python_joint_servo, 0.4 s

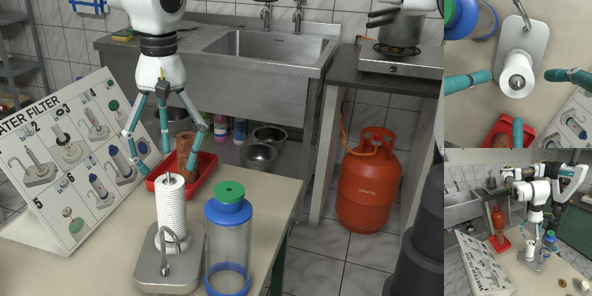R joints 89 11 -88 79 -91 92 -108, 510 99 227, 0 0 -100, 100 -6 0, 76, tips 0 -44 199, 38 22 199, -38 22 199. Torso joints 485. Camera 229 685 618, 25 -83 -49, -96 -29 0
arm.servo_j([1.559, 0.186, -1.539, 1.377, -1.594, 1.598, -1.890])
arm.gripper.move(0.076)
arm.move_thumb(0.000, -0.044, 0.199)
arm.move_index(0.038, 0.022, 0.199)
arm.move_middle(-0.038, 0.022, 0.199)
torso.move(0.485)

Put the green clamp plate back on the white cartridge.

arm.servo_j([1.582, 0.178, -1.522, 1.474, -1.571, 1.623, -1.782])
arm.gripper.move(0.067)
arm.move_thumb(0.000, -0.042, 0.199)
arm.move_index(0.037, 0.021, 0.199)
arm.move_middle(-0.037, 0.021, 0.199)
